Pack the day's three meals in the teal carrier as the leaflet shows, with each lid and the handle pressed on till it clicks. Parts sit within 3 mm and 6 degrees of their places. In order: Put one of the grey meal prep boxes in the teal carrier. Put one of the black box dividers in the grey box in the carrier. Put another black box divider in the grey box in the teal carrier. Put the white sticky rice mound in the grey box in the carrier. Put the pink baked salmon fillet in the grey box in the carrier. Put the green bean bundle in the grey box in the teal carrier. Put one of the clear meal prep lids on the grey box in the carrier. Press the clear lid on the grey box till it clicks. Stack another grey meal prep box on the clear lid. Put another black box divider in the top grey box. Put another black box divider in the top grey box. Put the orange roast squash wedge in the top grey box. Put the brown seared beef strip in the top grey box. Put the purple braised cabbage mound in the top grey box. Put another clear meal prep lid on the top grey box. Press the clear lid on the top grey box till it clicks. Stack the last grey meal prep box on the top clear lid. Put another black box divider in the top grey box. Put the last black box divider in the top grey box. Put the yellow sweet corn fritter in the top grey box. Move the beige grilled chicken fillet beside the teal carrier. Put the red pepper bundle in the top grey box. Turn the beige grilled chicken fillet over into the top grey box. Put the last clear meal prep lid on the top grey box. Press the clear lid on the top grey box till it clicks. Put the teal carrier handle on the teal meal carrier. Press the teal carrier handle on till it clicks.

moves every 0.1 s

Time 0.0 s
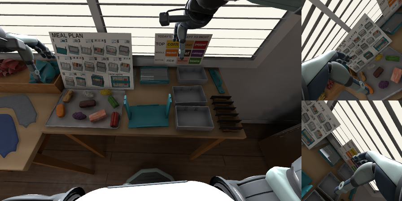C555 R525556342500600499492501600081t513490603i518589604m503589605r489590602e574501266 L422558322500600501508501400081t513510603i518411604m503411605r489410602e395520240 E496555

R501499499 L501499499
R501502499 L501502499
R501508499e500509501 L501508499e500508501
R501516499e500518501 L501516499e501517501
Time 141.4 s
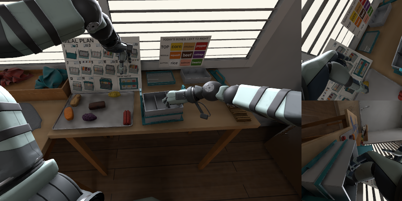C546 R523605345476585548403479488000t513532604i520542605m506545605r492536547e581534271 L476566366500600500476500403056t512508604i512414605m505463562r492466555e426518290 E521546

hold
hold
R500500499 Le505496498
L501499499e509489491
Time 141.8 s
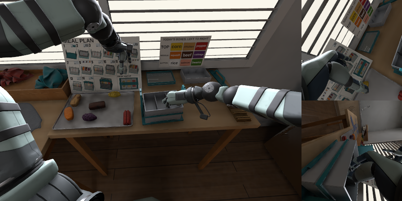C546 R523605345476584548403479488000t512532604i520542605m506545605r492536547e581534271 L476566366500600500476500403056t512508604i512414605m505463562r492466555e427518290 E521546

Le514484486
Le516482484
Le518483484
Le519485485
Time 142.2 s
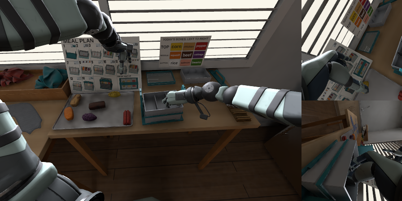C546 R523605345476584548403479488000t512532604i520542605m506545605r492536547e581534271 L476566366500600500475500403056t512508604i512414605m505463562r492466555e433510283 E521546

Le521486487
Le523487488
Le525489489
Le526491490
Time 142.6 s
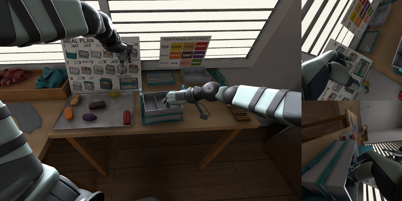C546 R523605345476584548403479488000t512532604i520542605m506545605r492536547e581534271 L476566366500600500476500403056t512508604i512414605m505463562r492466555e442505277 E521546

Le527493492
Le528495493
Rm499494497 Le529497495
Le529499497
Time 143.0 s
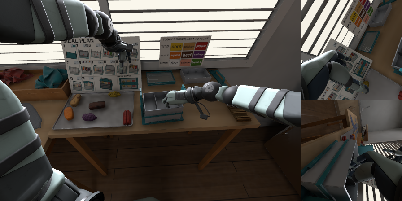C546 R523605345476584548403479488000t512532604i520542605m506545605r492536547e581534271 L476566366499600500476500403056t512508604i512414605m505463562r492466555e454502273 E521546

Le529500499
L500499499e530502501
Le529504503
Le529507505
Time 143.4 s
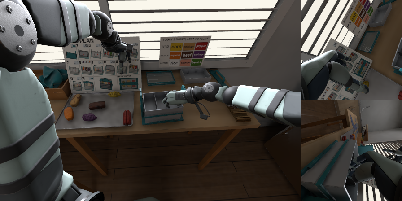C546 R523605345476584548403479488000t512532604i520542605m506545605r492536547e581534271 L476566366499600500475500403056t512508604i512414605m505463562r492466555e467502273 E521546

Le528509506
Rt502506498i499497499m499497498 L495502497500498500500t500502499i500498499e523508506
Rt500501500i500499500m500499500 L485507494500495501500t500503499i500497499e513504503
Rt500499500i500501500m500501500 L473514491500492502500e505501500
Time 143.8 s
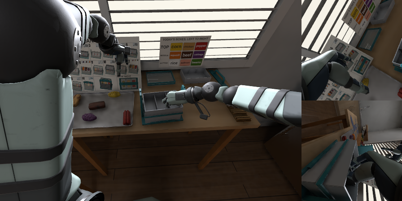C546 R523605345476584548403479488000t512532604i521543606m505545605r492536547e581534271 L471569365498600500480500402058t512509603i512414605m505463562r492466555e476505274 E521546

L462519488500489502500e502501500
Rt500499500i500501500m500501500 L457522487500488503500
Rt500499500i500502500m500501500 L456524486500487503500
R500495499t500496500i500504500m500504500 L455524486499487503500e502504509
